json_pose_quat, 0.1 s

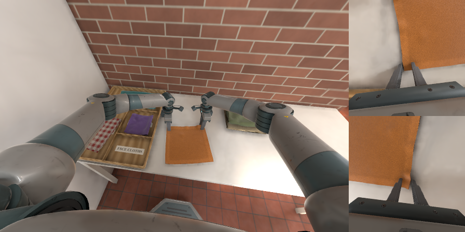R 694 -115 814, -6 -1 -100, 98 17 -6, 33. L 652 123 815, -5 -1 -100, -98 -17 6, 32. Base. Head 8 50. Camera 134 11 1576, 63 9 -77, 14 -99 0
{"right": {"position": [0.694, -0.115, 0.814], "rotation": [0.019, -0.644, -0.764, 0.021], "gripper": 0.033}, "left": {"position": [0.652, 0.123, 0.815], "rotation": [0.021, 0.764, -0.645, -0.017], "gripper": 0.032}, "base": [0.000, 0.000, 0.000], "head": [0.138, 0.872]}

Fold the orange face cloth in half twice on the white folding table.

{"right": {"position": [0.694, -0.116, 0.808], "rotation": [0.017, -0.644, -0.764, 0.020], "gripper": 0.032}, "left": {"position": [0.651, 0.122, 0.810], "rotation": [0.021, 0.764, -0.645, -0.016]}}
